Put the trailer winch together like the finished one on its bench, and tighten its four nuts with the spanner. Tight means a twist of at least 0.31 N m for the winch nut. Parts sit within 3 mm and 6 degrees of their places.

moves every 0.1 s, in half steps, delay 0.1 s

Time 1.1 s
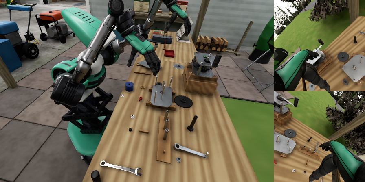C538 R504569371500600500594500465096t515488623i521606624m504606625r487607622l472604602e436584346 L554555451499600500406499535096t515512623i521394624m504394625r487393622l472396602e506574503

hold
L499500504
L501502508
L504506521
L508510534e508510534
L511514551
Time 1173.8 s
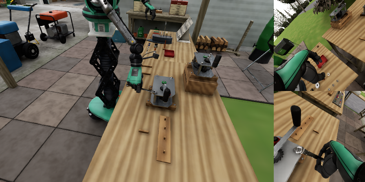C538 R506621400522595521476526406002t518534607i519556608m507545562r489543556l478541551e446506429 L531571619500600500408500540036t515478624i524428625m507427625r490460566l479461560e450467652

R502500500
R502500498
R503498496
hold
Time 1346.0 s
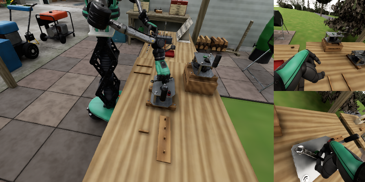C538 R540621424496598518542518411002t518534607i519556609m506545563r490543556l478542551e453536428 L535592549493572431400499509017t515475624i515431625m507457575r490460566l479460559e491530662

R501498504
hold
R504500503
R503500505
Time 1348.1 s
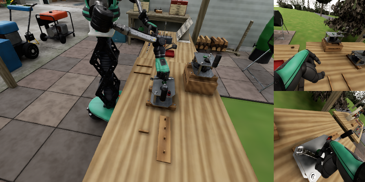C538 R541620429500599512526512404000t518539604i519556609m506545563r490543556l478542551e456540429 L535592549493572431400499509017t515475624i515431625m507457575r490460566l479460559e491530662

R495500515496518497500
R500498498500496502500
R503498492502488502500
hold
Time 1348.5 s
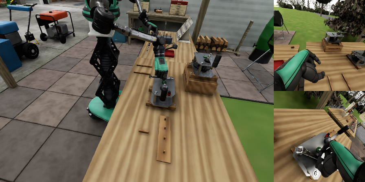C538 R541620430501599511521510403000t518540604i519555608m506545563r490543556l478542551e457541429 L535592549493572431400499509017t515475624i515431625m507457575r490460566l479460559e491530662

Rt500501500i500497499
hold
hold
R502498502t500500501i500501500m500500502r500499502l500499501
R504498503496498499500t499497501i499505501m500499504r500498506l501497504
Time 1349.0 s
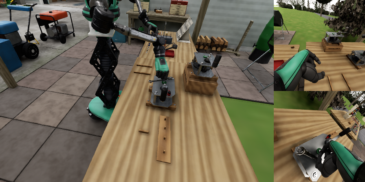C538 R541620429501599511524511403000t518539605i519552607m506545563r490543556l478541551e456540429 L535592549493572431400499509017t515475624i515431625m507457575r490460566l479460559e491530662

R507498505494496501500t499495502i499508501m500500507r500498509l500499506
R509500508492494501500i499506501m500499506l500499504
R511500508492494501500t500492501i499508500m500500503r500499504l500500502
R511502506492496501500t500493501i499507500m500500502r500500502l500500502
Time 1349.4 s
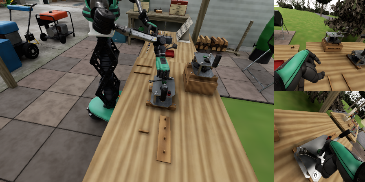C538 R543620430500600507527506404002t517535606i518559608m506544570r490540564l478539556e457542430 L535592549493572431400499509017t515475624i515431625m507457575r490460566l479460559e491530662

R511502506492496501500t500497500i499502500m500500502l501500502
R509502506492496501500t500497500i500503500m500500502
R509504504i500502500m500500502l501500501
R509504504496498499500m500500502l500500501
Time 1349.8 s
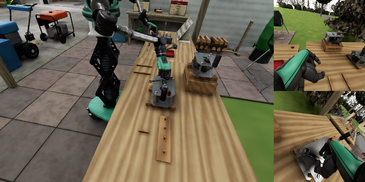C538 R545621431500600501529501404011t517528607i518566608m506544572r490540566l479539559e460545431 L535592549493572431400499509017t515475624i515431625m507457575r490460566l479460559e491530662

R509504504
R509504504
R508504503
R504504501
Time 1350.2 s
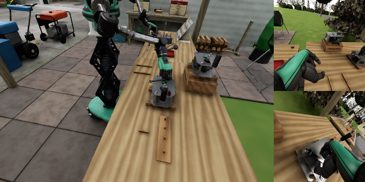C538 R547622432500600500530500405012t517528607i518566608m506544574r490540566l479539559e461547432 L535592549493572431400499509017t515475624i515431625m507457575r490460566l479460559e491530662

R500506500
R500510500
R500510502
R500510500
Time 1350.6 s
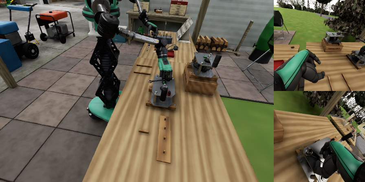C538 R547623432500600500530500405012t517528607i518566608m506544574r490540566l479539559e462547432 L535592549493572431400499509017t515475624i515431625m507457575r490460566l479460559e491530662

R500508500
R500506500
R500504500
hold
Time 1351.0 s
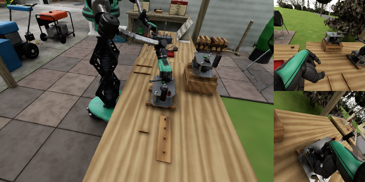C538 R547625432500600500530500405012t517528606i518566607m507544574r490540566l478539559e462548433 L535592549493572431400499509017t515475624i515430625m507457574r491460566l479460559e491530662

Lm499500500
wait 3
R500500502
R497498504
R497498506
R497498506
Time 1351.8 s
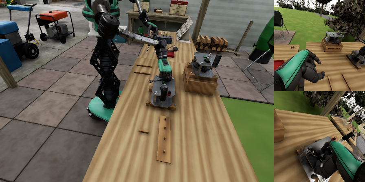C538 R547625432500600500530500405012t517527607i518566608m507544574r490540566l478539559e462548433 L535592549493572431400499509017t515475624i515430625m506457574r491460566l479460559e491530662

R499500508500506500500
R498500510500512500500
R500500510500514500500
R500500510500514500500
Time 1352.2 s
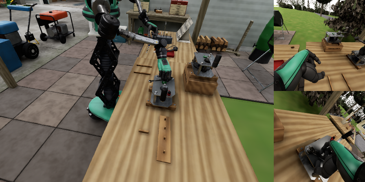C538 R546625434500600500525500403013t517527607i518567608m507544574r490540566l479539559e463549434 L535592549493572431400499509017t515475624i515430625m506457574r490460566l479460559e491530662

R500500510500514500500
R499500508500514500500
R499500506500516500500
R499500508500516500500
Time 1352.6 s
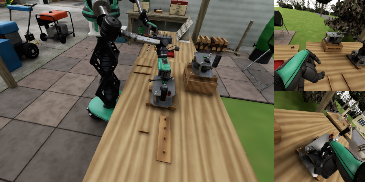C538 R546625435500600500516500401013t517527607i517568608m506544574r490540566l479539559e464551435 L535592549493572431400499509017t515475624i515430625m506457574r490460566l479460559e491530662

R498500510500514500500
R498500510502512502500i500497500
R499502508502508502500i500496499
R497502506500504500500i500495499
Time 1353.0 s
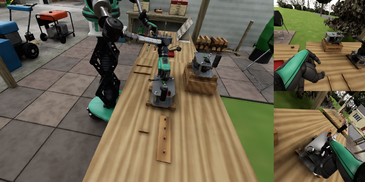C538 R547624436500600500505500400014t517527607i517570609m506544574r490540566l479539559e467553436 L535592549493572431400499509017t515475624i515430625m506457574r490460566l479460559e491530662

R497502506i500494499
hold
Ri500494498
hold
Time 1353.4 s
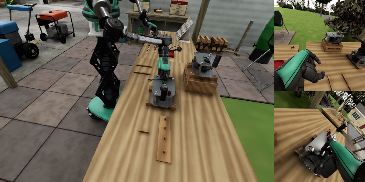C538 R547624436500600500504500400014t517527607i517569608m506544574r490540566l479539559e467553437 L535592549493572431400499509017t515475624i515430625m506457574r490460566l479460559e491530662

Ri501494498
hold
Ri501494498
hold
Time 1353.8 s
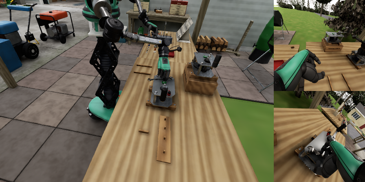C538 R547624436500600500504500400013t517527607i517567608m506544574r490540566l479539559e467553437 L535592549493572431400499509017t515475624i515430625m506457574r490460566l479460559e491530662

hold
R499500508
R500502510i500494498
R500502510
R500500512
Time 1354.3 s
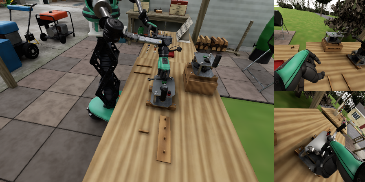C538 R546625436500600500504500400013t517527607i517567608m506544574r490540566l479539559e467553437 L535592549493572431400499509017t515475624i515430625m506457574r490460566l479460559e491530662

hold
R502500513
R502500513
hold
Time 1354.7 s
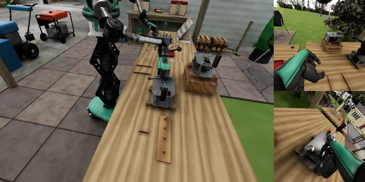C538 R546624437500600500504500400013t517527607i517567608m506544574r490540566l479539559e467554437 L535592549493572431400499509017t515475624i515430625m506457574r490460566l479460559e491530662

R502502511i501493498
R502502509
R500500498
R496500489i501493497
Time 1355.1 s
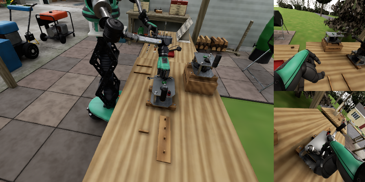C538 R546624437500600500504500400012t517527607i517566608m507544574r490540566l479539559e467553437 L534592549493572431400500509017t515475624i515430625m506457574r490460566l479460559e491530662

R492500486
R490498490
R485498493i500499499
R481498494
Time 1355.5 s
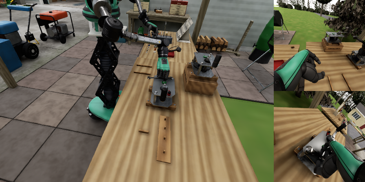C538 R545625435500600500504500400010t517527607i518562606m507544574r490540566l479539559e466552436 L535592549493572431400499509017t515475624i515430625m506457574r490460566l479460559e490530662

R482498497i499501500
R484498497i499502501
R488500498i499503502
R492500499i499504502
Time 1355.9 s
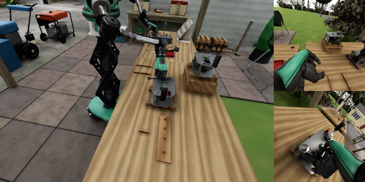C538 R541624435500600500504500400011t517527607i518564607m507544574r490540566l479539559e463550434 L535592549493572431400499509017t515475624i515430625m506457574r490460566l479460559e490530662

hold
Ri499503501
hold
Ri500503500
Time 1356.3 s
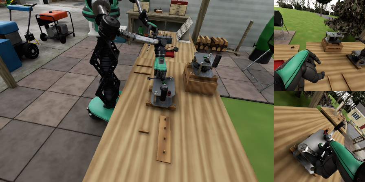C538 R541624435500600500504500400012t517527607i517565608m507544574r490540566l479539559e462550434 L535592549493572431400499509017t515475624i515430625m506457574r490460566l479460559e490530662

hold
hold
Ri499503501
hold
hold
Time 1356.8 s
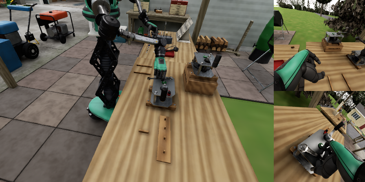C538 R541624435500600500504500400012t517527607i517566607m507544574r490540566l479539559e462550434 L535592549493572431400499509017t515475624i515430625m506457574r490460566l479460559e491530662

Rt500503500i500498501
R500502498502494500500t500502499i500499500
R501502496502490500500t500504499i500497499m500500497r500500497l500500498
Rt501504498i501496498
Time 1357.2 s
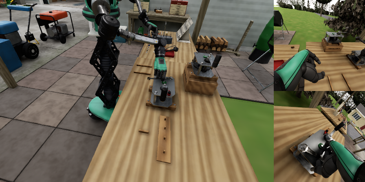C538 R541624434500600500506500400009t517529606i518565607m507544574r490540566l479539559e462550434 L535592549493572431400499509017t515475624i515430625m506457574r490460566l479460559e491530662

R501504496t500503499i500498499m500500497r500500497l501500497
Rt500503499i500498499m500500497r500500497
Rt500502500i500499500m500500497r500500497l501501498
Rt500502500i500499501m500500497r500500497l500500498
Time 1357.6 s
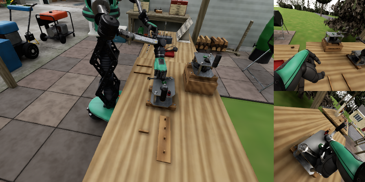C538 R541624434500600500508500400003t518534605i518561605m507544569r490540562l479539556e462549433 L535592549493572431400499509017t515475624i515430625m506457574r490460566l479460559e491530662

Rt500502500i500498501m500500497r500500497l500500498
Rt500503499i500498500m500500497l500500498
Ri500497499m500500497r500501497l500501498
Rt500504499l500501498
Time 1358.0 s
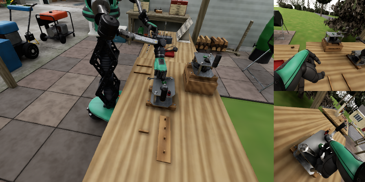C538 R541625434500600500509500400002t518535605i518560607m507544565r490540558l479540553e462549433 L535592549493572431400499509017t515475624i515430625m506457574r490460566l479460559e491530662

Rm500501498
Rr499501499l500501499
Rm500501499
R500504500r499502499
hold
R500502500
hold
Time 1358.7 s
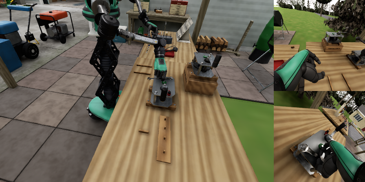C538 R541625434500600501508500400002t518535606i518560607m507545563r490543556l478542551e462549433 L535592549493572431400499509017t515475624i515430625m506457574r490460566l479460559e491530662

hold
R500500500499500504500
R500496500499500506500
R500492500498500510500t500503499
R502490500500500512500t500501500i500498500m500500501r500500501l500500501
R502490500500500512500m500499503r500499502l500499502
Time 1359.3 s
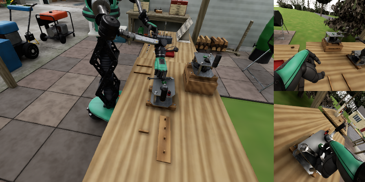C538 R541624434496600500508500400002t517535606i518560607m507545563r490543556l478542551e463550434 L535592549493572431400499509017t515475624i515430625m506457574r490460566l479460559e491530662

R502490500497500514500m500499504r500499503
R502490500497500514500t500502499r500499503l501499502
R502492500500500512500m500500502
R502494500501500508500
